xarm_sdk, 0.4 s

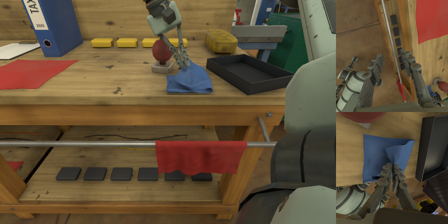R 466 -466 929, -31 -31 -90, -64 -64 44, 3. L 651 103 1047, 25 -24 -94, 66 -67 35, 44. Camera 130 -62 1106, 58 -58 -57, -70 -71 0
right.set_servo_cartesian([466.0, -465.7, 928.7, 154.0, -0.2, -44.9])
right.set_gripper_position(21)
left.set_servo_cartesian([651.0, 103.1, 1047.4, 159.8, -0.2, 44.7])
left.set_gripper_position(323)

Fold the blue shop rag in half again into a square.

right.set_servo_cartesian([467.1, -464.7, 926.6, 157.8, -0.2, -44.9])
right.set_gripper_position(0)
left.set_servo_cartesian([651.0, 102.9, 1047.2, 159.8, -0.2, 44.7])
